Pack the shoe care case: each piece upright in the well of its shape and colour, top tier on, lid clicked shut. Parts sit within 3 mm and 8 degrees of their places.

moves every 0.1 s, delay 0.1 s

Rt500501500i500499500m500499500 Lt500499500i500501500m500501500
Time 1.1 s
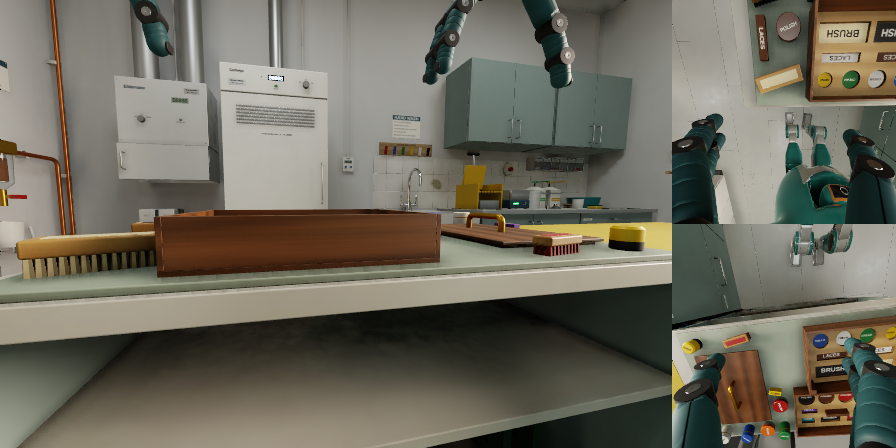C505 R544466323500600500401500486126t500425646i512574647m488574647e604442295 L442466307500600500599500514126t500575645i512426647m488426647e387442270

R501500501500499500500t500509500i500491500m500491500 L499501501t500491500i500509500m500509500
R504501501500497500500t500512500i500488500m500488500 L498503503t500488500i500512500m500512500e499498498
R508503502500495500500t500511499i500489499m500489499e507497493 L495507508500499500500t500489500i500511500m500511500e498497495
R512504504500492500500t500508499i500490499m500490499e509495489 L492510512t500492500i500511500m500511500e497497494
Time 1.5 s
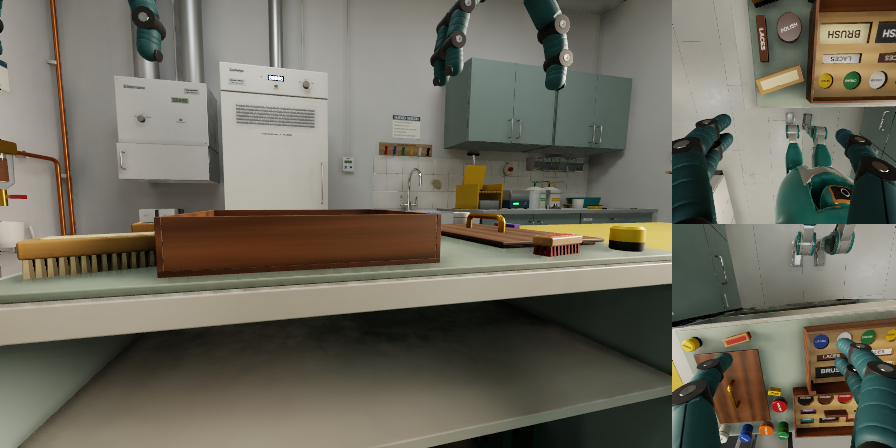C505 R546466323500600500402500482108t500437646i512562647m488562647e606442293 L441467308500600500599500515109t500564646i512438647m488438647e386441269

R516505506500489500500t500506500i500489500m500489500e511497488 L490514516500499500500t500494500i500511500m500511500e497497495
R520506507500486500500t500506500i500488500m500488500e513499488 L488517521500498500500t500494500i500511500m500511500e498496495
R522508508500484500500t500506500i500488500m500488500e514500487 L486520525501498500500t500494500i500511500m500511500e498500498
R523510509500483500500t500507500i500488500m500488500e513503489 L485522526501498500500t500493500i500511500m500511500e498507503
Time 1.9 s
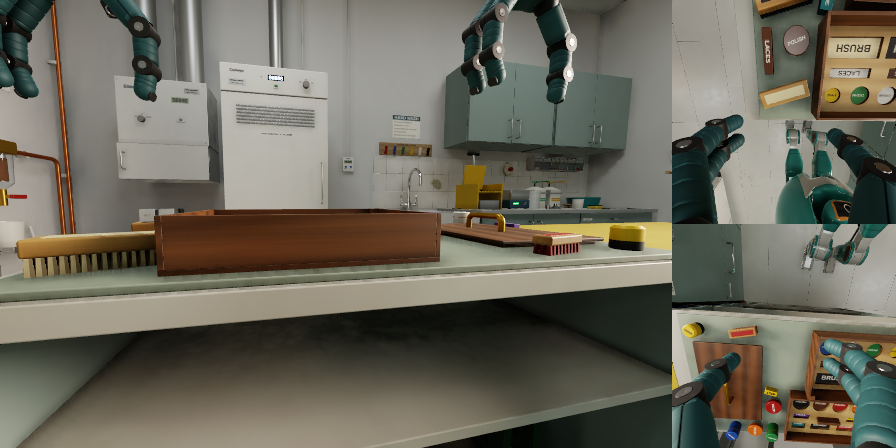C505 R554469326500600500407500462086t500445646i512548647m488548647e611441288 L436474317500600500599500517088t500556646i512451647m488451647e385440268

R523510509500483500500t500508500i500488500m500488500e512505490 L484523527500498500500t500492500i500511500m500511500e499510506
R522509508500483500500t500509500i500495500m500495500 L484523527500498500500t500492500i500511500m500511500
R523508507500483500500t500509500i500495500m500495500 L484523526501497500500t500491500i500512500m500512500
R523508507501483500500t500509500 L484523525t500491500i500512500m500512500
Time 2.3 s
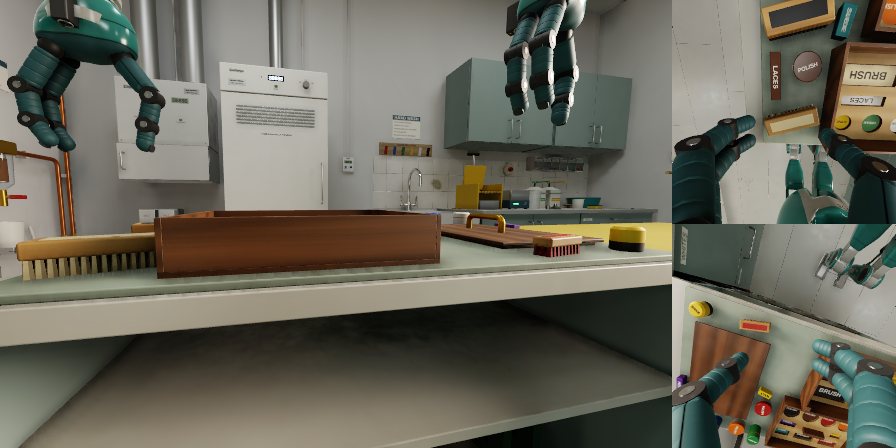C505 R565473330500600499421499439067t500455646i512539647m488539647e616444284 L429485329500600500598500521065t500546646i512464647m488464647e386446271

R523508508501483500500t500504500i500499500m500499500 L486525522500498500500t500491500i500511500m500511500
R523508509500483500500t500506499i500492499m500492499 L489527517t500489500i500506500m500506500
R523508509500483499500t500504500i500499500m500499500 L493527511501499500500t500488500i500504500m500504500
R522508508500483499500t500508499i500494499m500494499 L496524506t500495499
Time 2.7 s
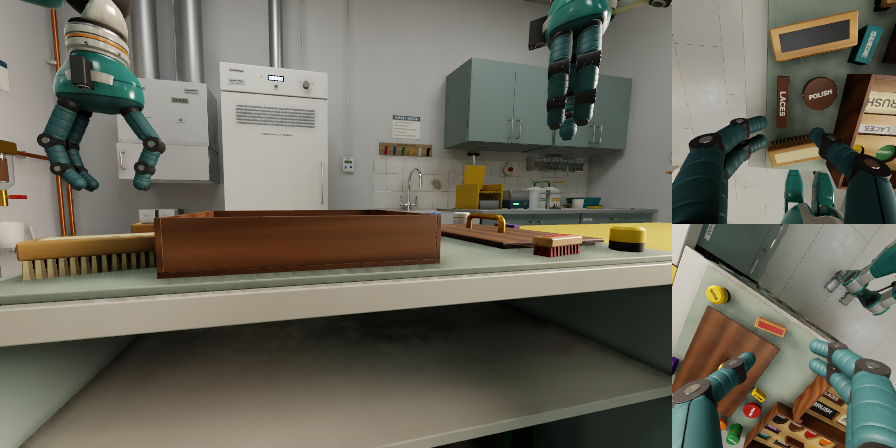C505 R575477334500600500439500421055t500462645i512533646m488533646e620446281 L424497337500600500597500523043t500534646i512474647m488474647e386451274

R522508508500483500500t500501500i500503500m500503500 L499517501t500493498i500507498m500507498
R523509508500483500500 L500511500t500495500i500500499m500500499
R524510508500483500500 L500507500t500492498i500505498m500505498
R523510508501483500500 Lt500485496i500509498m500509498
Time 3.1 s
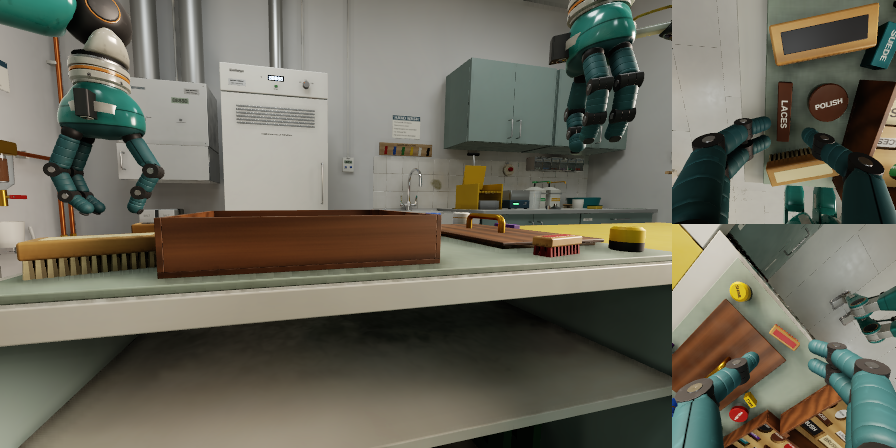C505 R584480337500600499459499409055t500463645i512535646m488535646e622448279 L423502337500600500597500523033t500527645i512477646m488477646e385453274

R523509508501483500500 Lt500500501i500498501m500498501
R524508508500483499500
R524508509500483499500
R523508509500483500500
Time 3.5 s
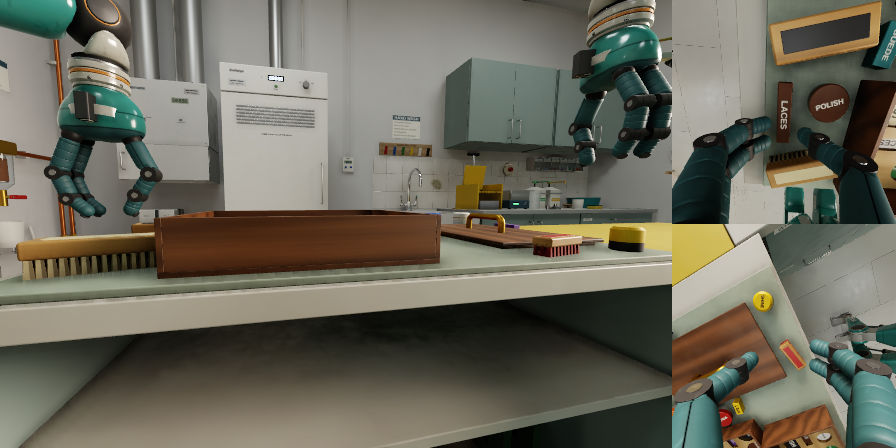C505 R595485341500600500487500401056t500463645i512536646m488536646e624450276 L423503337500600500597500523031t500525646i512477646m488477646e385454274

R523509509500483500500 Lt500501500
R522510508501483500500 Li500499500m500499500
R519513507501484500500
R516515506500486500500
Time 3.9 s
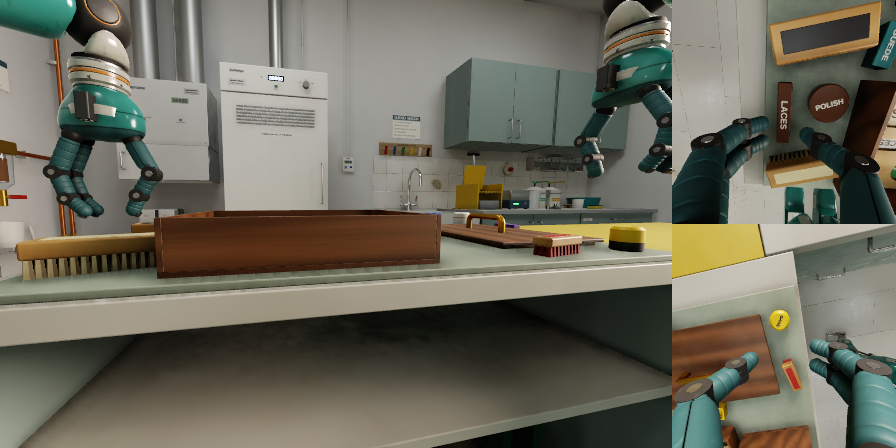C505 R605489345500600500513500401056t500463645i512536646m488536646e625451275 L424502337500600500597500523034t500526646i512475647m488475647e385453274

R512518504500490499500
R507521503
R503519501
R501513500
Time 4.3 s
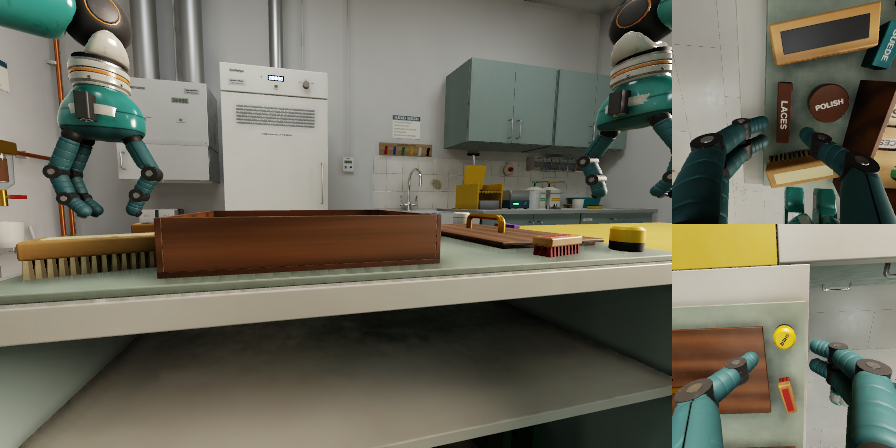C505 R609498346500600500521500402056t500463645i512536646m488536646e626453275 L424502337500600500597500523034t500526646i512475647m488475647e385454274

R500507500
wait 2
Lt500499500i500501500m500501500
L501501500t500497499i500502500m500502500
R500500500 L501503500t500490497i500507498m500507498
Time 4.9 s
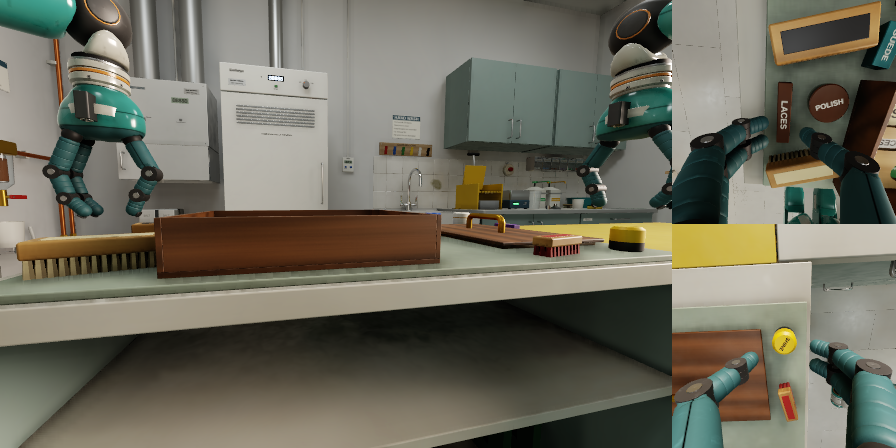C505 R609500346500600500521500402056t500463645i512536646m488536646e626453274 L424502337500600500597500523033t500526646i512476647m488476647e385454274

L500505500t500496499i500503499m500503499
L499505500t500492498i500506499m500506499
L499505501t500504501i500498501m500498501
L500506501
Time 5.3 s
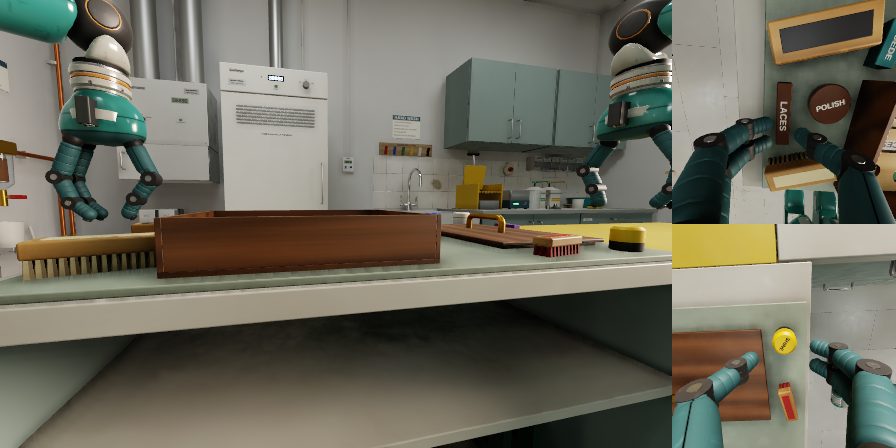C505 R609500346500600500521500402056t500463645i512536646m488536646e626453274 L424504337500600500597500523020t500518644i512481645m488481645e385454274

L500506501t500506502
L500506500
L500506500500499501500
L499506501
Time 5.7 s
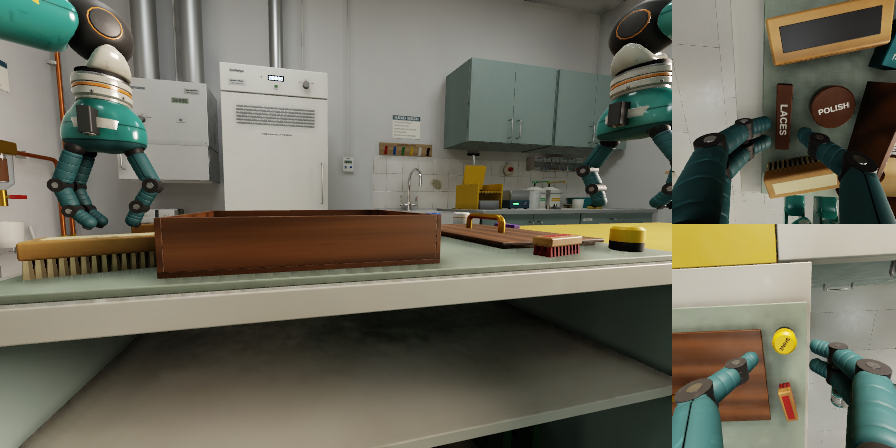C505 R609500346500600500521500402056t500463645i512536646m488536646e626453274 L424507337500600500597500523029t500524646i512478646m488478646e385456274

L500505501
L500505501
L499505500
L499505500
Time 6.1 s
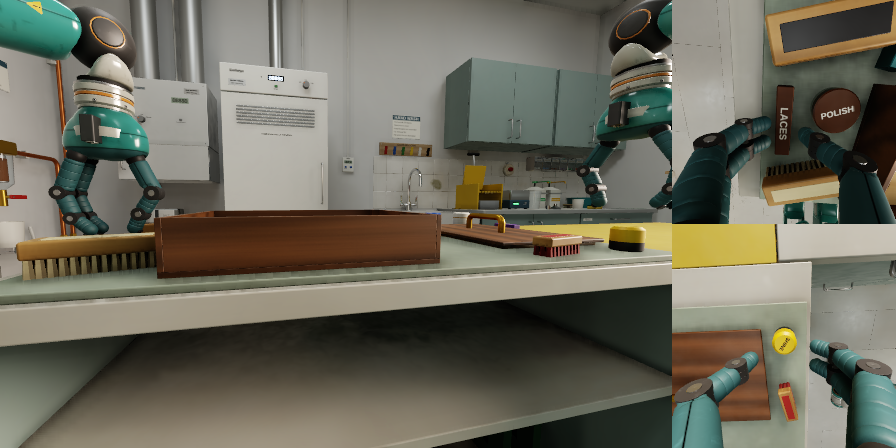C505 R609500346500600500521500402056t500463645i512536646m488536646e626453274 L423509338499600500597500524029t500524646i512478646m488478646e385456274

L499505501
L500506501
L499506501
L499505501e500500500
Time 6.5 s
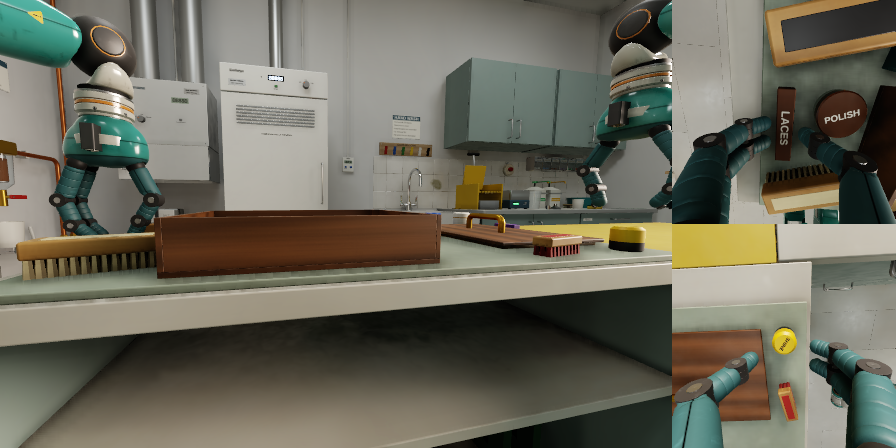C505 R609500346500600500521500402056t500463645i512536646m488536646e626453274 L423512338500600500597500524029t500524646i512478646m488478646e384458274

L500505500e501497500
Re499498499 L500504500e500499500
hold
hold
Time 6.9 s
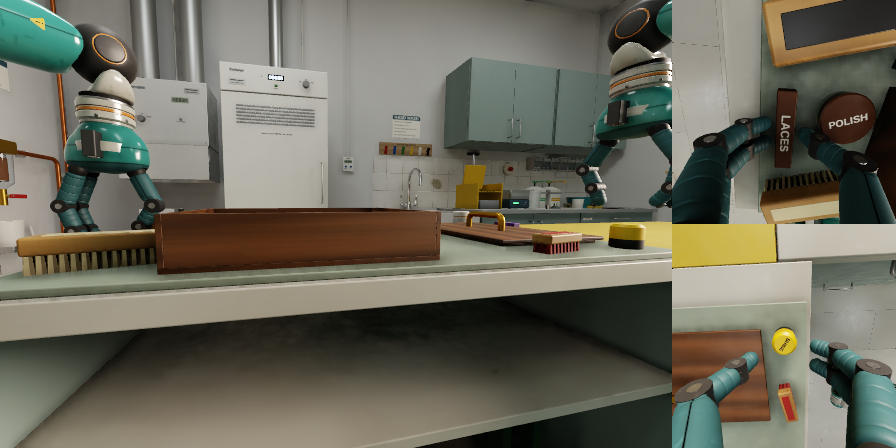C505 R609499346500600500521500402056t500463645i512536646m488536646e626452274 L423513338499600500597501524029t500524646i512478646m488478646e384456274

hold
hold
Lt500495500i500504500m500504500
hold
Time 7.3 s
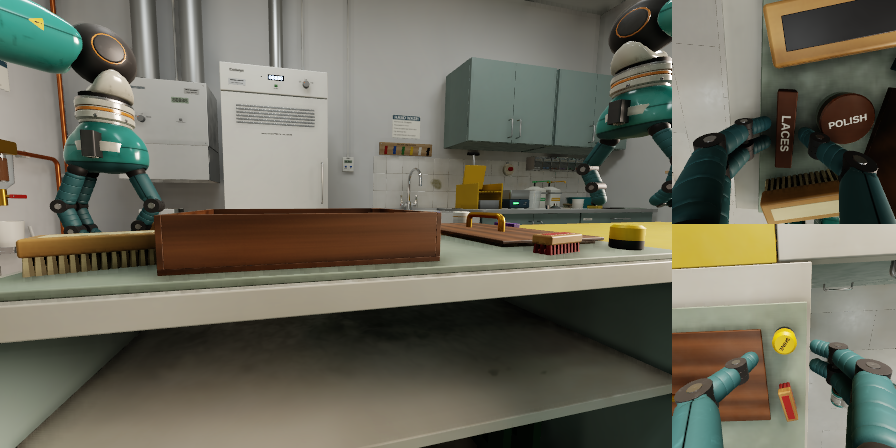C505 R609499346500600500521500402056t500463645i512536646m488536646e626452274 L423513338499600500597500524027t500523646i512479646m488479646e384457274

Lt500494500i500504500m500504500
Lt500495500i500504500m500504500
Lt500495500i500504500m500504500
Lt500499500i500505500m500505500
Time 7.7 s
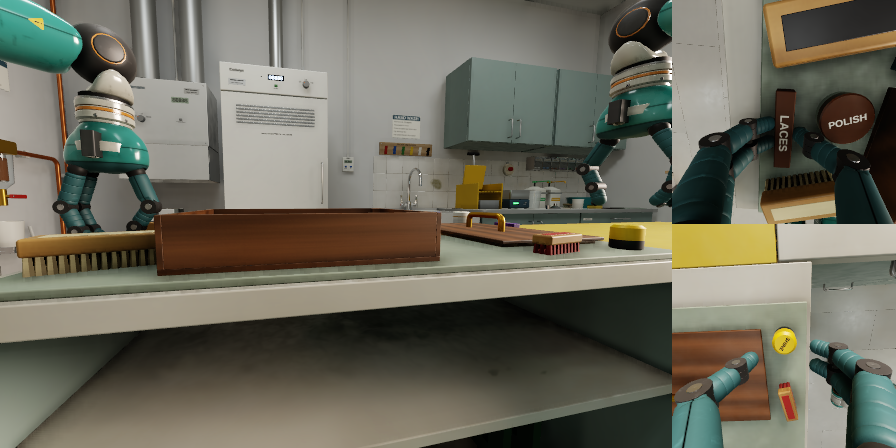C505 R609499346500600500521500402056t500463645i512536646m488536646e626452274 L423513338499600500597500524017t500517646i512483647m488483647e384457274

Lt500496498i500502499m500502499
Lt500492496i500505498m500505498
Lt500487495i500507497m500507497
Lt500489496
Li500508497m500508497
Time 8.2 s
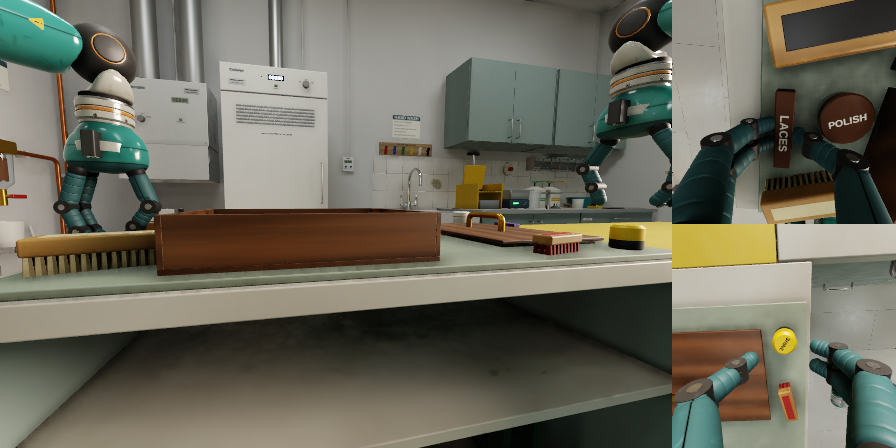C505 R609499346500600500521500402056t500463645i512536646m488536646e626452274 L423513338499600500597500524015t500516645i512483646m488483646e384457274

hold
hold
hold
L500496500
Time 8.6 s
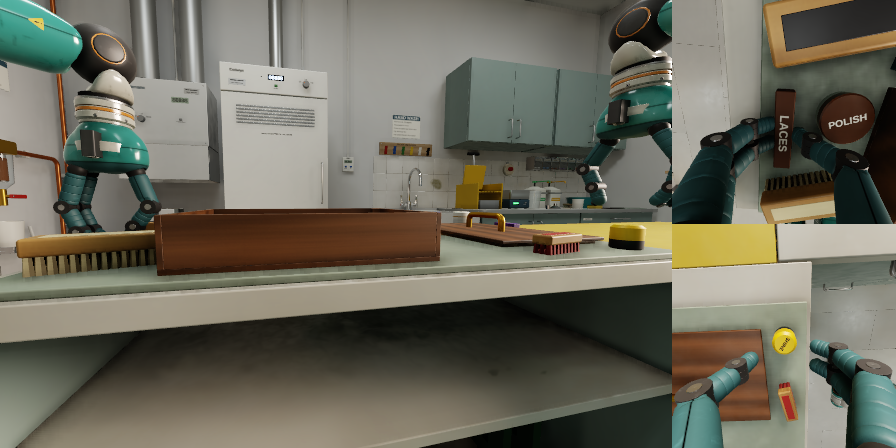C505 R609499346500600500521500402056t500463645i512536646m488536646e626452274 L423513338499600500597500524015t500516645i512484646m488484646e384457274

L500491500
L500483500
L501476500
L503469501
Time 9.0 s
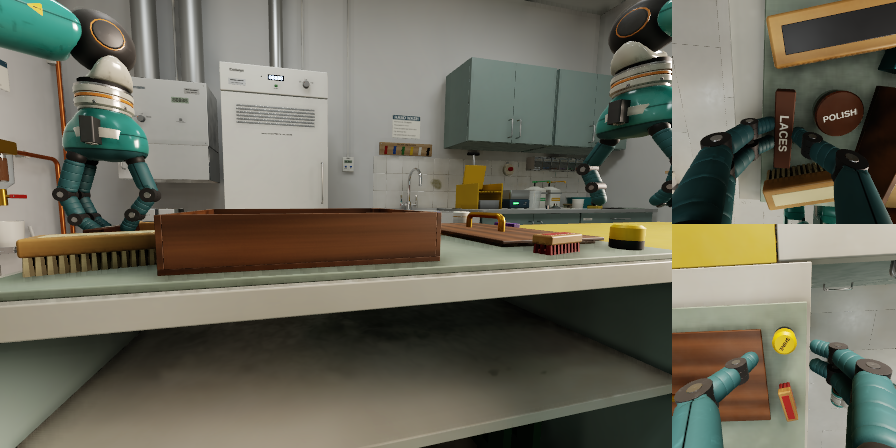C505 R609499346500600500521500402056t500463645i512536646m488536646e626452274 L423506338500600500597500524015t500516645i512484646m488484646e385454274

L507466501499499500500
L515474501499492500500
L522486502500486500500
L527495503500483500500
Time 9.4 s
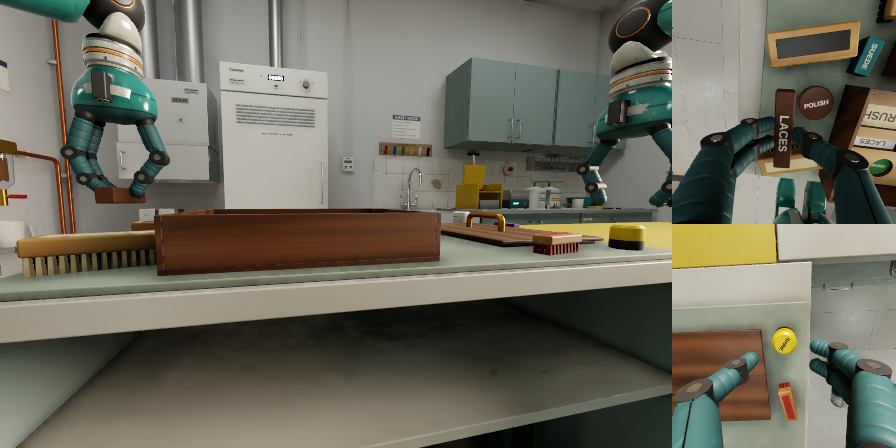C505 R609499346500600500521500402056t500463645i512536646m488536646e626452274 L429495339500600500594500534015t500516645i512484646m488484646e390450277

L530499503500482500500
L532500503500482500500
L532500503500483500500e519494512
L532501504500483500500
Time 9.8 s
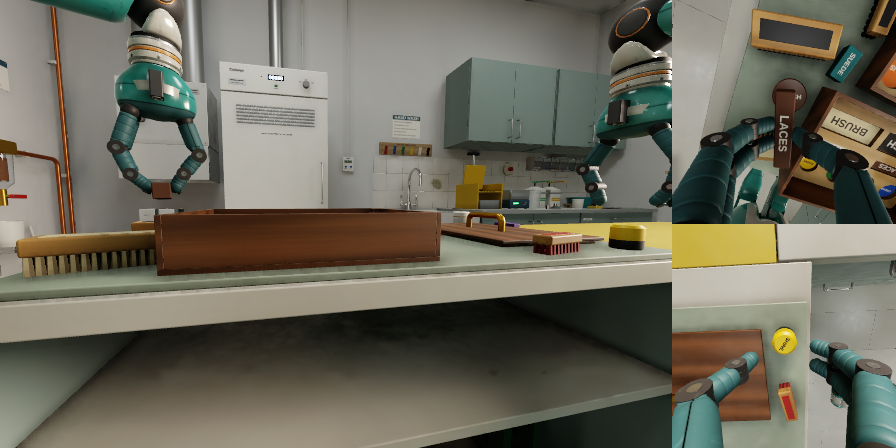C505 R609499346500600500521500402056t500463645i512536646m488536646e626452274 L443495340500600500581501558015t500516645i512484646m488484646e397448283

L532500504500483500500
L532500503500482500500
L533500502500482500500
L533500503500483500500
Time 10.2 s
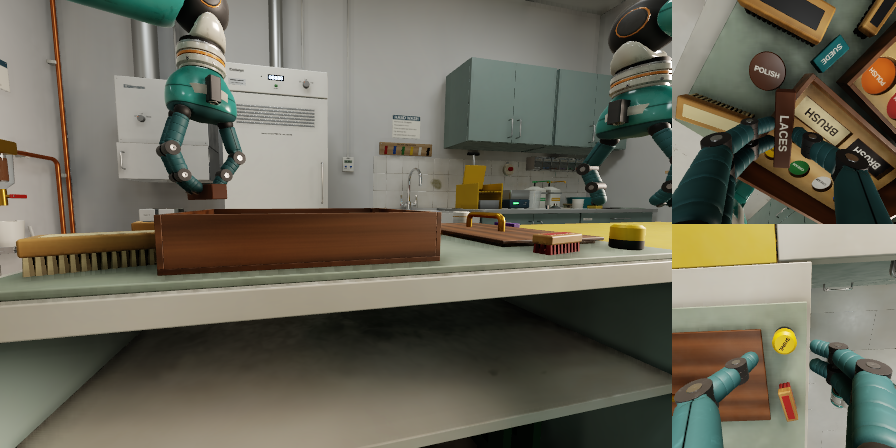C505 R609499346500600500521500402056t500463645i512536646m488536646e626452274 L457495342499600499562501578015t500516645i512484646m488484646e407447288

L532500504500483500500
L532500504500483500500
L532499504501482500500
L532499503501482500500
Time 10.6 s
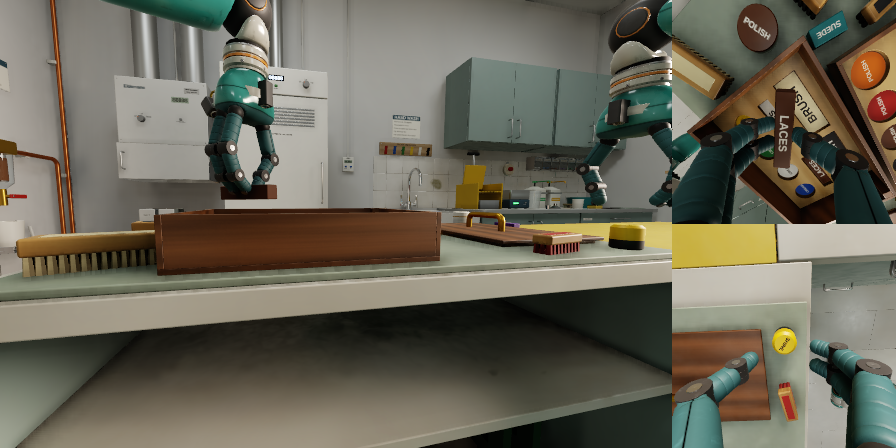C505 R609499346500600500521500402056t500463645i512536646m488536646e626452274 L472495344499600499539501592015t500516645i512484646m488484646e419446292

L532499502500483499500
L533499503500483499500
L533500503500483500500
L532501503500483500500
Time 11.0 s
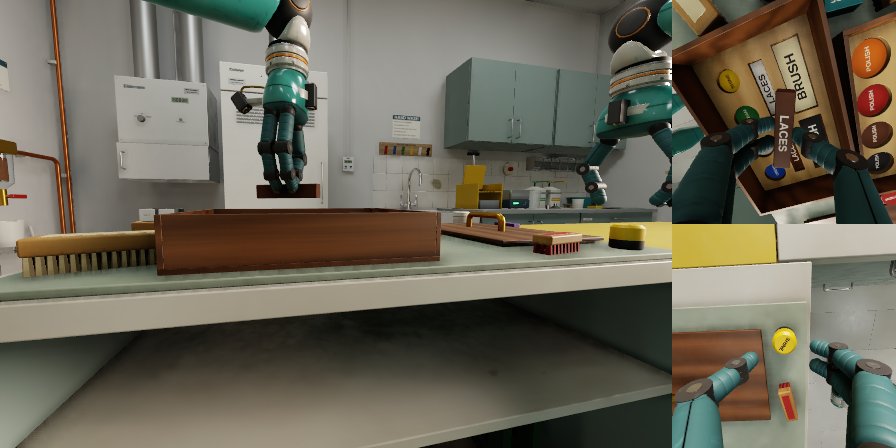C505 R609499346500600500521500402056t500463645i512536646m488536646e626452274 L486494345500600499514501599015t500516645i512484646m488484646e432445295

L531501503500482500500
L531501503500482500500
L530503503500484500500
L525512503501487500500
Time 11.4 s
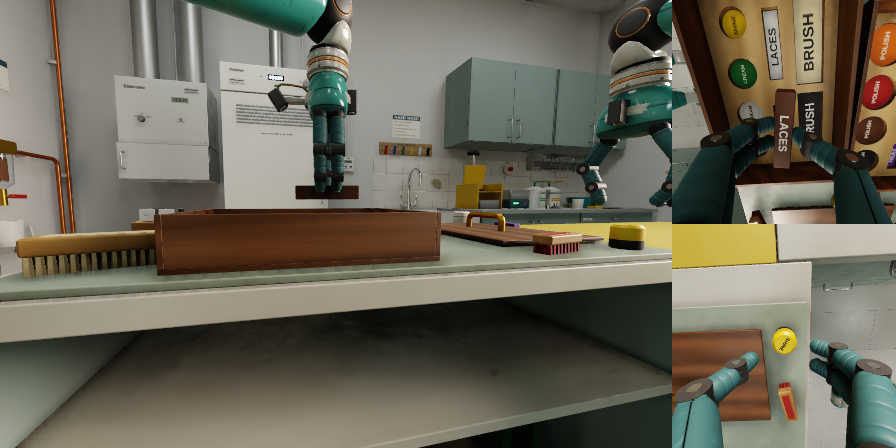C505 R609499346500600500521500402056t500463645i512536646m488536646e626452274 L500495346500600499487501599015t500516645i512484646m488484646e446446296

L519521503501491500500
L510526502500495500500
L504525501
L500519500
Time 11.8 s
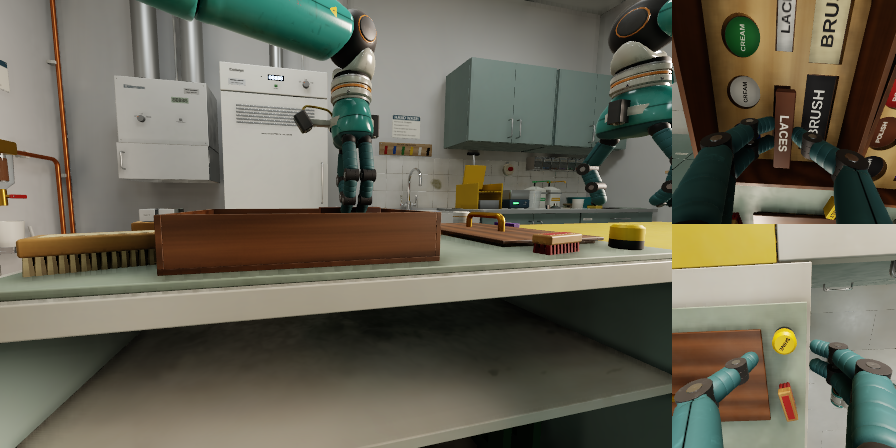C505 R609499346500600500521500402056t500463645i512536646m488536646e626452274 L505505347500600499478501598015t500516645i512484646m488484646e450451297

L500512499
hold
L500501500
hold
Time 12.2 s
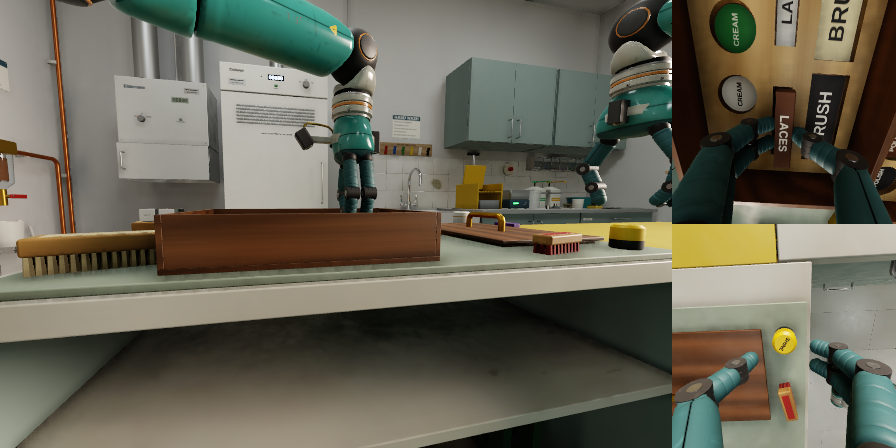C505 R609499346500600500521500402056t500463645i512536646m488536646e626452274 L505508347500600499478501598015t500516645i512484646m488484646e450453298

hold
L500501499
L500502496501501500500
L500503496
L500503498e499498500
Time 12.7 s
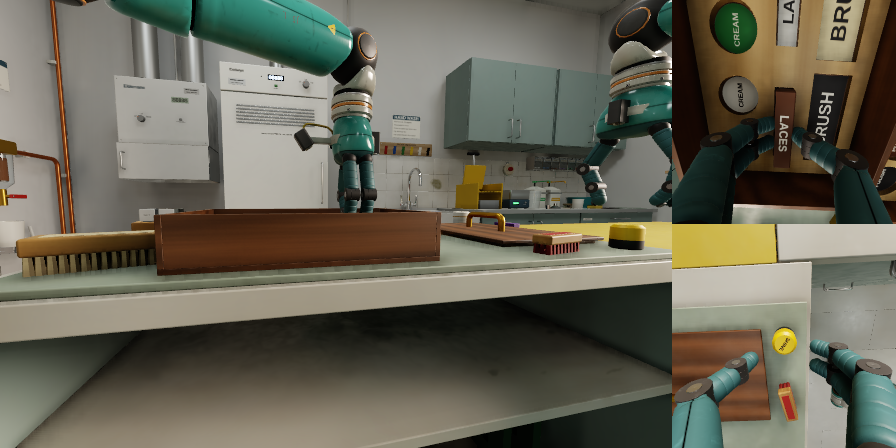C505 R609499346500600500521500402056t500463645i512536646m488536646e626452274 L505509346500600500479500598015t500516645i512484646m488484646e448453298

L500503499e500498500
L501503499
L500504499
L500504500
